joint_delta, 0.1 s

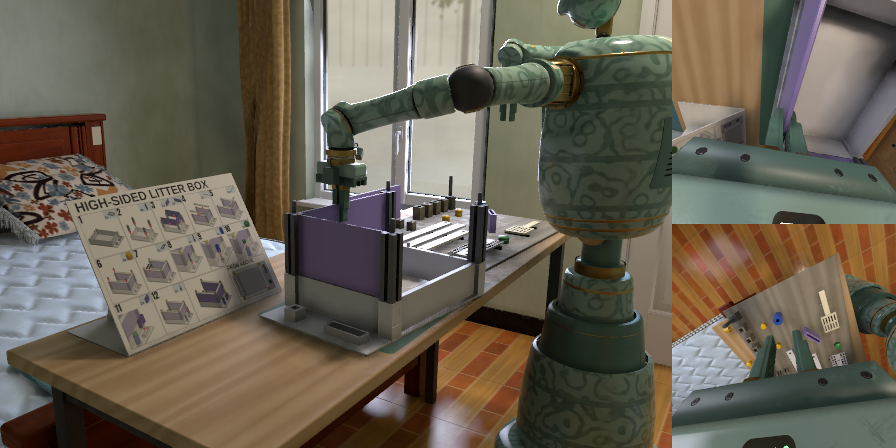R joints 112 46 -97 98 -115 114 -75, 481 -234 1134, 0 0 -100, -100 0 0, 24. L joints 98 100 -108 83 118 -89 -72, 285 666 960, 0 0 -100, -99 -16 0, 5. Torso joints 373. Base. Camera -746 1544 1265, 75 -62 -23, -64 -77 0

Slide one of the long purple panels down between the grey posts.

L500499501499501499500519 B500500500
